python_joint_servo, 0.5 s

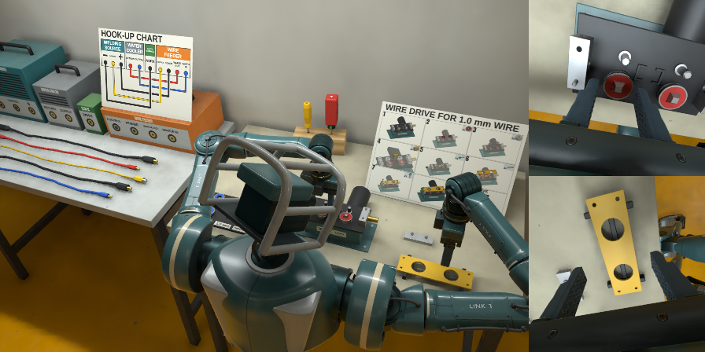R joints 115 79 -96 121 -76 103 -46, 346 -345 117, 0 0 -100, -100 2 0, 77. L joints 106 17 -92 97 -74 91 -102, 414 11 107, 0 0 -100, -2 -100 0, 43. Torso joints 296. Base. Camera -533 -292 1045, 69 35 -63, 39 -92 -8
right.servo_j([2.006, 1.382, -1.678, 2.113, -1.332, 1.803, -0.800])
right.gripper.move(0.077)
left.servo_j([1.851, 0.305, -1.601, 1.694, -1.298, 1.590, -1.774])
left.gripper.move(0.043)
torso.move(0.296)
base.move(0.000, 0.000, 0.000)

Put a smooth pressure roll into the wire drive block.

right.servo_j([2.007, 1.382, -1.677, 2.112, -1.330, 1.805, -0.800])
left.servo_j([1.906, 0.558, -1.574, 1.878, -1.246, 1.648, -1.829])
torso.move(0.295)
